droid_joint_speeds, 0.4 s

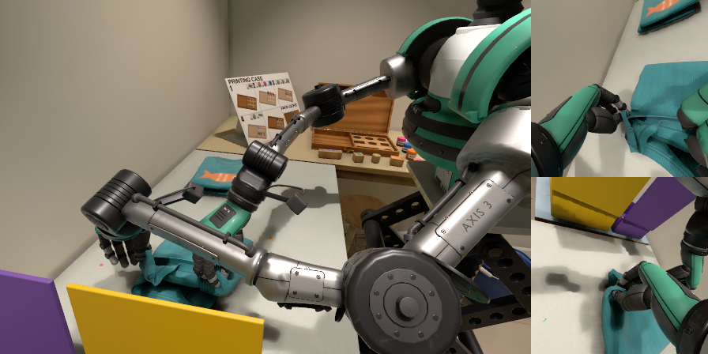R joints 73 -8 -89 71 46 -54 34, 444 259 46, 0 0 -100, 61 79 0, 0, tips 19 47 122, 20 60 126, 5 54 124, -13 50 122, -28 52 109. L joints 44 35 -24 74 64 -70 -38, 605 263 48, 0 0 -100, -70 71 0, 0, tips 15 -53 119, 28 -52 125, 4 -51 123, -12 -49 122, -27 -51 109. Torso joints 235. Base. Camera 307 592 438, 17 -87 -47, -98 -22 5

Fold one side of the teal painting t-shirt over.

[0.00, -0.06, 0.01, -0.12, 0.03, 0.04, -0.07, 1.00, -0.010, -0.072, 0.033, 0.002, 0.048, 0.017, -0.001, 0.033, 0.008, 0.000, 0.032, 0.001, -0.001, 0.024, 0.000, 0.00, 0.00, 0.00, 0.00, 0.00, 0.00, 0.00, 1.00, -0.009, 0.072, 0.033, 0.002, -0.041, 0.015, -0.001, -0.032, 0.008, -0.001, -0.031, 0.003, -0.002, -0.023, 0.002, 0.000, 0.000, 0.000, 0.000]
